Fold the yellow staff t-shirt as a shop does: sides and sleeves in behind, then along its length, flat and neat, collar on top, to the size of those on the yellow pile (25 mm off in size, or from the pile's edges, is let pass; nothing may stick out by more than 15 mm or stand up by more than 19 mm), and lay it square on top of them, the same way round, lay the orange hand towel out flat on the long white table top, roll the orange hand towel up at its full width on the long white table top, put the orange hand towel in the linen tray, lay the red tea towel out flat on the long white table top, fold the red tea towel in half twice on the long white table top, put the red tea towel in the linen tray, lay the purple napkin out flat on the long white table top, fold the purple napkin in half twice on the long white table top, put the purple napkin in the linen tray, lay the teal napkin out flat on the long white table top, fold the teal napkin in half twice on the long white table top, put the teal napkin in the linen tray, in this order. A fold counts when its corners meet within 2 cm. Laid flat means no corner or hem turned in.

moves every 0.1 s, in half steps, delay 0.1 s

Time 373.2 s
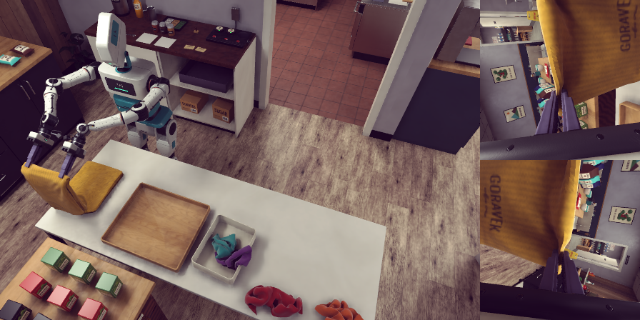C550 R227837512470541414487409461008e230810643 L277837496469541414514591538008e361812591

R494512480496500502500 L494514482496500502500
R494514482496500502500 L494514484496500500500
R492514484496500500500 L494514484496500500500
R494512484496500500500 L494512484496500502500
R496508490 L496508490
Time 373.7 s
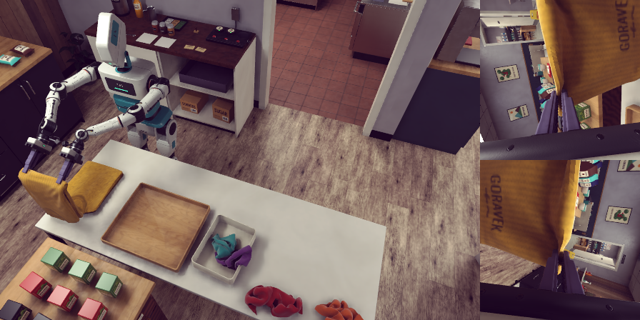C550 R225841507470538413487408464008e234815640 L275841491469538413513593535008e356816592

hold
hold
hold
hold
hold
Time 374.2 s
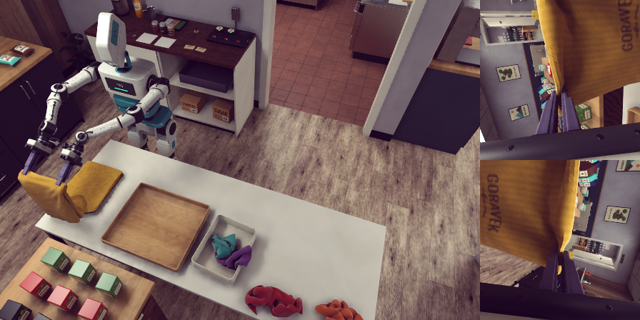C550 R224842506469538413488407464008e234815639 L275842490469537412512593535008e356817592

R500498500498500500500
L500498500
hold
hold
hold
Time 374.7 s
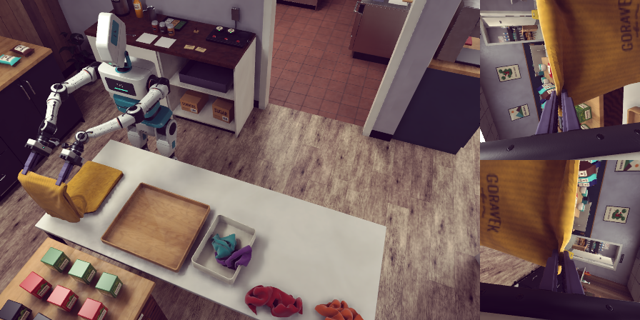C550 R224842506469537412488407465008e234815639 L275842490469537412512593535008e356816592

hold
hold
hold
hold
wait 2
R502516502 L500516500
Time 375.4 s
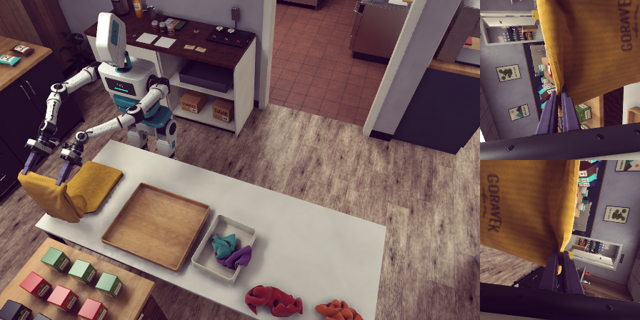C550 R224842506469537412488407465008e234815639 L275842490469537412512593535008e356816592

R502532504e496506500 L500534502
R500542502 L500542502e504512498
R500538504 L502540504
R506534516 L506532516
R508530524 L510530526
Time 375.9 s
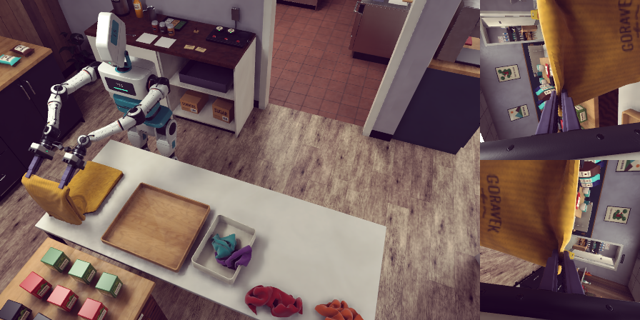C550 R225852508469537412488407465008e232818640 L275851492469537412512593535008e358820591

R510526528 L510528528
R510528530 L510526530
R513520534 L513518534
R515510540502500500500 L517510538502500498500
R515504542 L517506542
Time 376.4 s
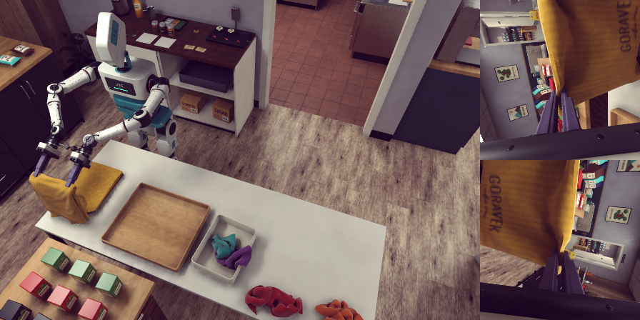C550 R229857517469537413488407465008e224818645 L279857501469537413513593535008e367821589

R515504542502500500500 L515504544502500500500e528488496
R517508544502500500500 L515510544
R517510546502500498500 L517514546502500498500
R519512548502500498500 L519514546504500498500
R517514548502500500500 L517514546
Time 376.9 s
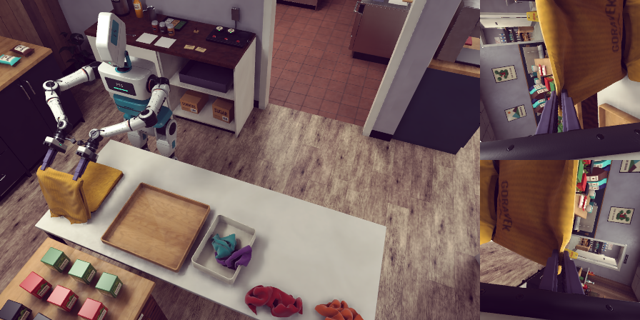C550 R233860530470539413487408463008e216818651 L284860513469539413514592537008e376819588

R517522544502500500500e484500514 L515520546
R517530542 L517530544
R515532542 L517534542
R515534542 L517534542
R515534542 L515532542e512508500
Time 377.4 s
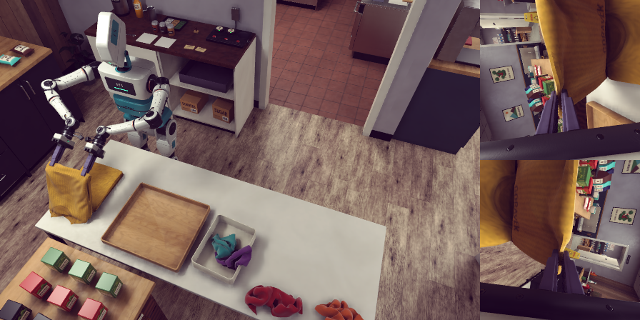C550 R238868542470540414487408462008e212820655 L288868526469540414514592537008e381823588

R515534542 L515534540
R515536542 L515534540
R517536542 L515538542
R517538542502500500500e494512506 L517538544502500498500
R515538542 L517538544
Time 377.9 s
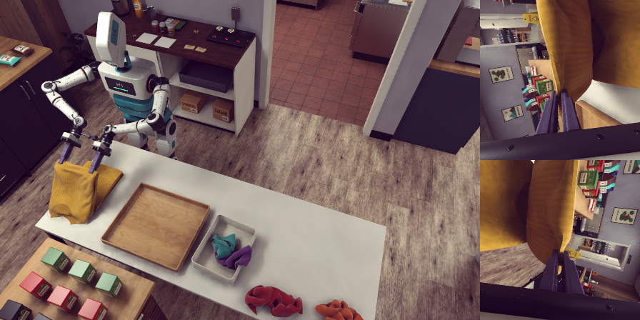C550 R242878553470541414487409461008e209825658 L292878537469541414514591538008e384827588

R515536542 L515538542502500500500
R515536540502500500500 L513536538e502512500
R508522526 L508522524e498506500
hold
hold
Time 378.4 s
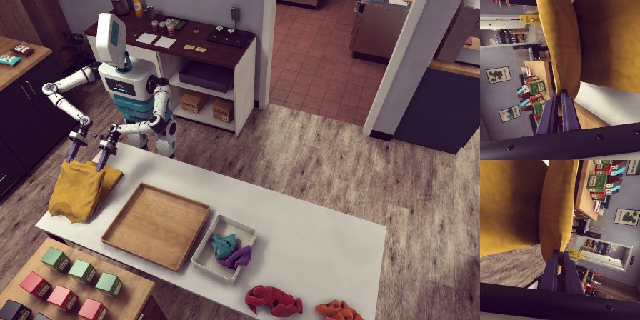C550 R245884561470542414487409461008e208829660 L295884545469541414514591539008e385830588

hold
hold
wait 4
R506516516 L506516516
R513534532 L513532534
R517540538e502520500 L515538540
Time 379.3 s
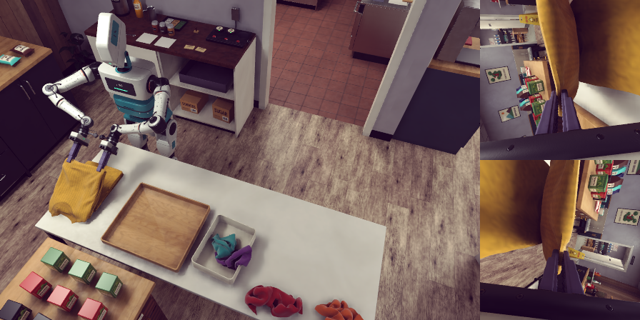C550 R246888564470542414486409460008e208831660 L297888548469542414514591539008e385833588

R515538538 L515536538
R515536538 L515540540
R513538538 L515540538
R513536534 L511536532
R510536530 L510534528
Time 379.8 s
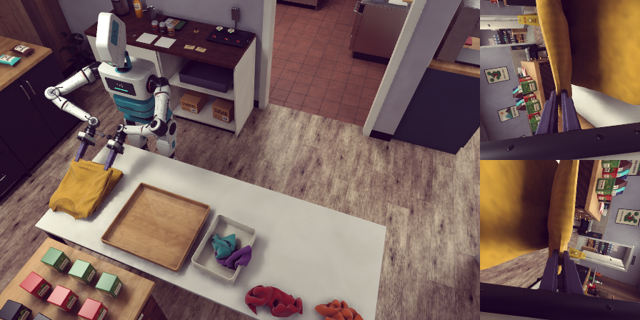C550 R250898574470542414487409461008e209838661 L300898558469541414514591539008e385840589

R510534526 L508532526
R508532526e506518498 L508532526e492518504
R510532526 L510534526e492518504
R510534526 L510534524
R508532524 L508532524
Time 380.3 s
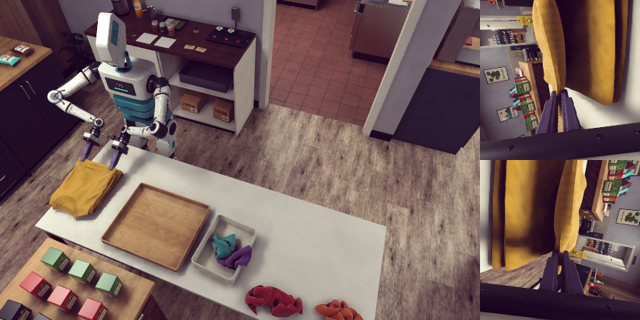C550 R253908582470542414487409460008e210844661 L303908565469541414514591539008e383846591

R508528522 L506528522
R508528522 L508528520
R506526520 L508526520
R504514512 L504516514
R502504504 L502506504
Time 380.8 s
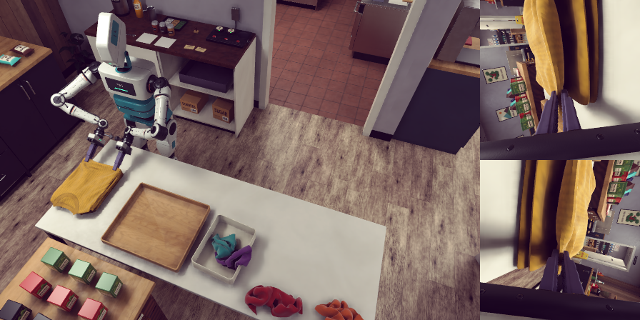C550 R255914587470542414487409461008e212850661 L305914571469541414514591539008e382852592

hold
hold
hold
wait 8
R500508504 L500508506
R502516510 L502514510
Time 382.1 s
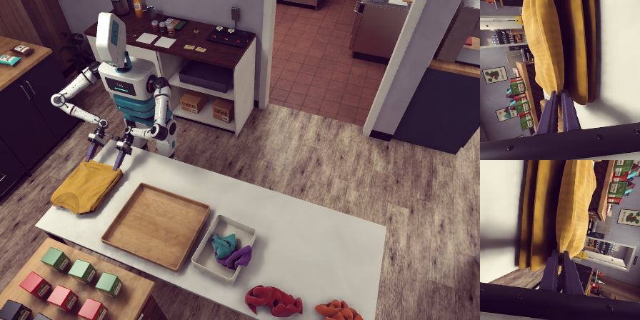C550 R255915587470542414486409460008e212850662 L305915571469541414514591539008e382852593

R504518512 L504516512
R504516510 L504516510
R504508508 L502508508
R502500506500500500507 L502500504500500500507e496494498
R502496504 L502494502
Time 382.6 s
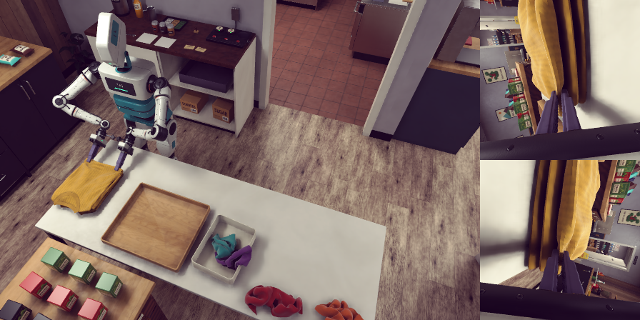C550 R256918589470542414487409461008e213852662 L306918573469541414514591539008e381854593

R500496502500500500515 L502494502500500500515
R500494502 L502496502
R500494504 L502498504
R502498510 L502498508
R504500514e502498496 L504498512
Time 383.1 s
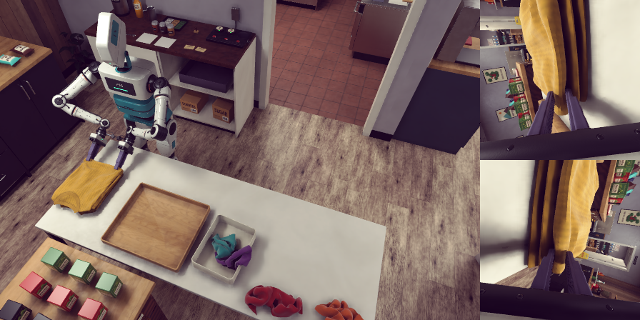C550 R256917591470542414486409461023e212852662 L306917574469541414514591539023e382854593

R506500514 L506500516
R506500514 L506500516
R506500516 L504500516
R506502518500500500505 L504500518500500500505
R508500522 L508500524
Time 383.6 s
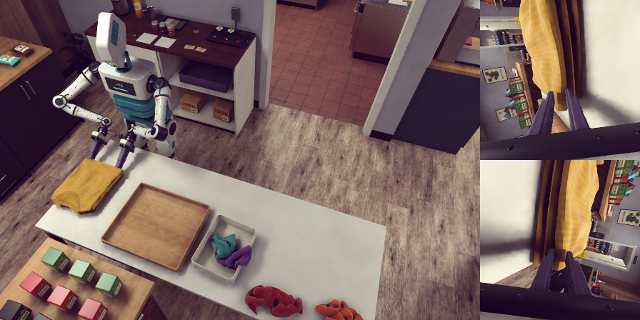C550 R258917595470542414486409461023e213853662 L308917579469541414514591539023e381855594

R508498528 L510498528
R511498532e498518514 L511498532
R510498530502500500500e496524522 L511498532502500498497e502516508
R508488524508502496500 L508488524508500496500e516512506
R504476516514502494500 L506476516514500496500
